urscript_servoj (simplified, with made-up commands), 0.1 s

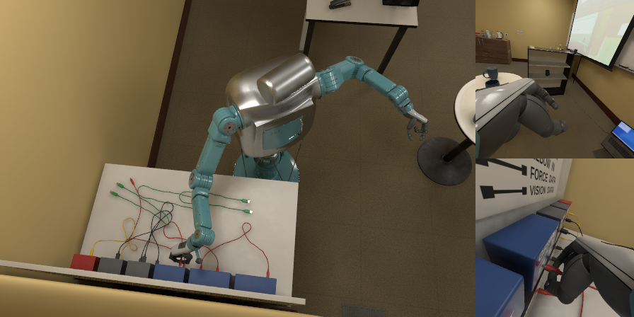R joints 31 39 6 79 -11 -98 109, 464 -652 153, 39 -26 -88, -55 -83 0, 0, tips 18 35 106, 19 55 107, 6 45 62. L joints -33 45 52 120 49 -52 78, 391 559 232, 69 -33 -64, -42 -91 0, 17, tips 15 -25 124, 15 -69 125, 6 -43 74. Torso joints 381. Base. Camera 755 -426 1781, -36 11 -92, 39 92 -4
right: servoj([0.5441, 0.6860, 0.1040, 1.3823, -0.1964, -1.7117, 1.8954])
right: rq_move(254)
right: set_thumb([0.018, 0.035, 0.106])
right: set_index([0.019, 0.055, 0.107])
right: set_middle([0.006, 0.045, 0.062])
left: servoj([-0.5785, 0.7938, 0.9070, 2.0919, 0.8491, -0.9105, 1.3536])
left: rq_move(211)
left: set_thumb([0.015, -0.025, 0.124])
left: set_index([0.015, -0.069, 0.125])
left: set_middle([0.006, -0.043, 0.074])
set_torso([0.381])
set_base([0.000, 0.000, 0.0000])

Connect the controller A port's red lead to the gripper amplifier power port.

right: servoj([0.5486, 0.6865, 0.1028, 1.3746, -0.1972, -1.7074, 1.8952])
right: rq_move(255)
right: set_thumb([0.021, 0.055, 0.094])
right: set_index([0.023, 0.039, 0.096])
left: servoj([-0.5779, 0.7942, 0.9060, 2.0923, 0.8479, -0.9110, 1.3547])
left: rq_move(210)
left: set_thumb([0.014, -0.025, 0.125])
left: set_middle([0.006, -0.043, 0.073])
set_base([0.000, 0.000, -0.0003])
